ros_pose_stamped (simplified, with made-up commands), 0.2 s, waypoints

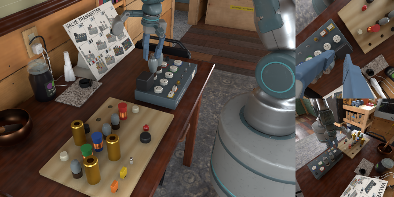R 542 -67 207, 6 6 -100, 65 76 8, 29. Camera -32 693 696, 48 -64 -59, -80 -60 0
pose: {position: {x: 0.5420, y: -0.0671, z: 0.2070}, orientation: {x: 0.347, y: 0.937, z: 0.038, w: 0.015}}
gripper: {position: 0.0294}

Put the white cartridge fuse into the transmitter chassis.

pose: {position: {x: 0.5120, y: -0.0094, z: 0.1976}, orientation: {x: 0.335, y: 0.941, z: 0.038, w: 0.014}}
gripper: {position: 0.0184}
